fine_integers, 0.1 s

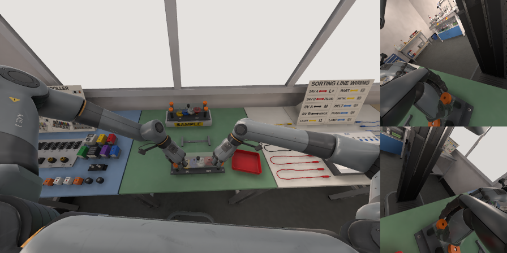R 389 -136 900, 0 -1 -100, -59 81 -1, 20, tips 16 28 124, 25 65 125, 6 64 124, -13 40 63. L 368 87 900, 2 1 -100, 45 89 2, 30, tips 17 -23 124, 26 -71 125, 6 -69 124, -13 -42 57. Base. Camera 126 4 1505, 62 4 -78, 6 -100 0
38876,-13553,90048,9772,-29780,149,2032,1598,2783,12354,2513,6497,12503,560,6434,12407,-1316,3997,6311,36844,8721,90033,7223,30435,208,2991,1698,-2346,12350,2570,-7093,12500,560,-6881,12386,-1346,-4197,5727,0,0,0

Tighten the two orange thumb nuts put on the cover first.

38872,-13511,90039,2897,-31245,45,532,1760,3711,12165,2470,5905,12364,560,6183,12331,-1314,3996,6086,36792,8769,90030,273,31290,115,3119,1699,-2270,12352,2537,-7142,12497,560,-7003,12487,-1347,-4101,6167,-2,-4,5
